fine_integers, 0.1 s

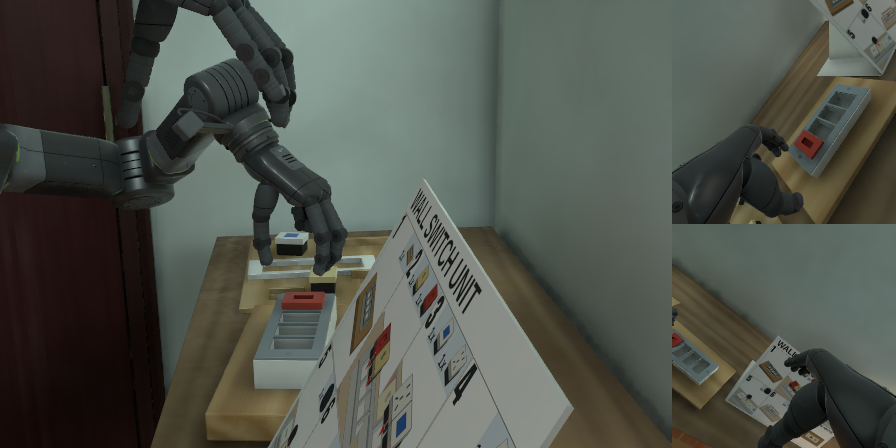R 434 -163 334, 0 0 -100, 100 0 0, 96, tips 15 -12 123, 21 106 124, 4 106 125, -13 107 122, -28 104 102. L 496 175 106, -2 -1 -100, -88 48 1, 61, tips 15 -9 125, 24 -85 125, 6 -85 126, -10 -40 66, -22 -39 60. Base. Camera 508 -849 422, 4 97 -26, 100 -5 -3
43433,-16306,33360,-22208,-22208,35,9600,1496,-1195,12309,2111,10566,12424,396,10619,12530,-1254,10669,12162,-2815,10436,10223,49590,17534,10614,15979,-26833,-44,6114,1518,-863,12452,2377,-8483,12543,601,-8470,12553,-971,-3996,6563,-2155,-3928,5963,0,0,0

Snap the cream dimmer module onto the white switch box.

43448,-16332,33343,-22212,-22208,30,9600,1493,-1193,12310,2112,10562,12425,393,10616,12531,-1256,10666,12164,-2816,10434,10224,50252,19843,10495,13581,-28130,61,6138,1525,-867,12454,2397,-8473,12560,620,-8475,12542,-972,-3996,6569,-2143,-3929,5974,-1,3,4
